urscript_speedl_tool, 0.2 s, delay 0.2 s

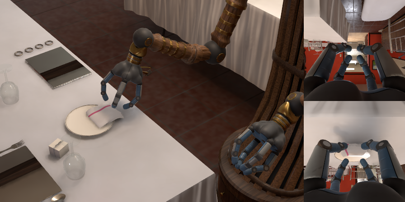R -155 1257 1631, -40 86 -31, -7 -36 -93, 65, tips 0 -42 179, 42 0 178, 0 42 179, -42 0 179. L 289 1192 1193, -69 50 -53, 71 61 -35, 30, tips 0 25 179, 25 0 178, 0 -25 179, -25 0 178. Camera 2076, 0 61 79, 100 1 0

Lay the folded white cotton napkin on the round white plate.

speedl(in_tool([-0.002, -0.001, 0.002, 0.00, 0.00, 0.00]), a=5) # right
rq_move(170) # right
set_thumb([0.000, 0.000, 0.000]) # right
set_index([0.000, 0.000, 0.000]) # right
set_middle([0.000, 0.000, 0.000]) # right
set_ring([0.000, 0.000, 0.000]) # right
speedl(in_tool([0.000, 0.000, 0.000, 0.00, 0.00, 0.00]), a=5) # left
rq_move(216) # left
set_thumb([0.000, 0.000, 0.000]) # left
set_index([0.000, 0.000, 0.000]) # left
set_middle([0.000, 0.000, 0.000]) # left
set_ring([0.000, 0.000, 0.000]) # left
